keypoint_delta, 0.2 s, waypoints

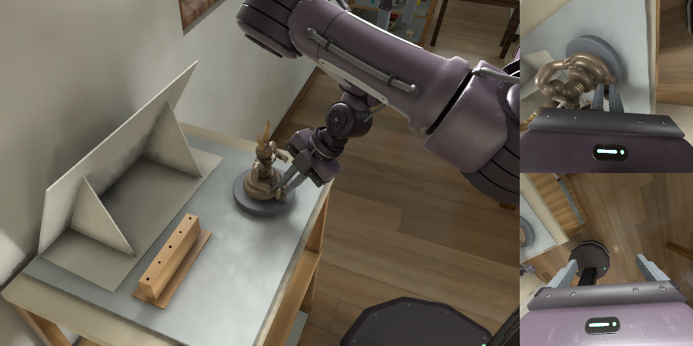R 305 445 935, 0 100 0, 67 0 75, 110. L 51 656 634, -52 85 3, 60 39 -70, 9. Base. Camera 731, -1 70 72, 100 1 0

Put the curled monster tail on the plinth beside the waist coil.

R500500500500500500500500500 L500500499508505491491494510
